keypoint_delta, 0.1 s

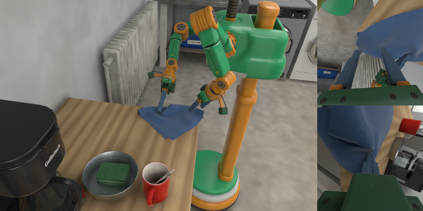R 9 649 828, -25 49 -84, -2 -87 -50, 0. L 163 615 802, -27 85 45, -87 -2 -49, 50. Camera 1516, 0 60 80, 100 -1 0

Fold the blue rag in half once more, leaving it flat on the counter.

R499502499501501502501502501 L494472489505505494504503495
